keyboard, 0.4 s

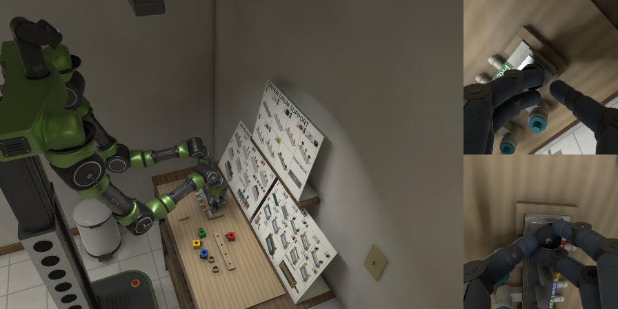R -24 1278 1141, -6 100 -3, -85 -7 -53, 2, tips 0 -11 144, 12 20 149, -12 -4 140. L -93 1271 1319, -2 100 -6, 54 6 84, 6, tips 0 18 144, 12 -5 143, -12 -6 143. Base. Camera 1353, 2 65 76, 100 -4 0

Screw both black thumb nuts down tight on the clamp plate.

R> a1 r1 s1 i2 q1 l3 z46 thumb 0 -26 1 index 0 19 -1 middle 0 30 6 L> a1 r2 s1 i3 q1 l2 z51 thumb 0 3 0 index 0 -7 0 middle 0 -3 0
